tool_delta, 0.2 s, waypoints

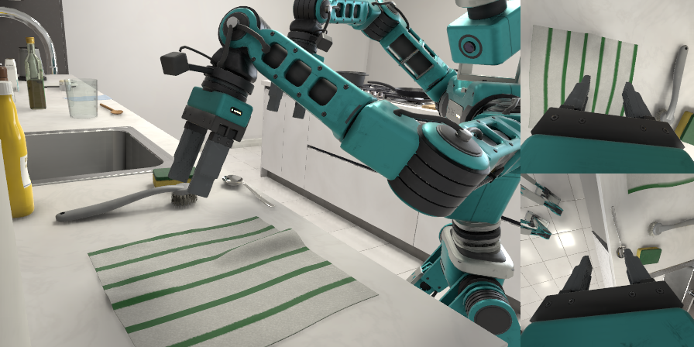R 60 125 858, -20 96 -19, -82 -27 -51, 59. L -90 180 536, -34 91 -22, -54 0 84, 59. Camera 1210, 1 30 95, 100 -4 0

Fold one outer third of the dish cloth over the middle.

R522522524487505536490 L516511509500500500490
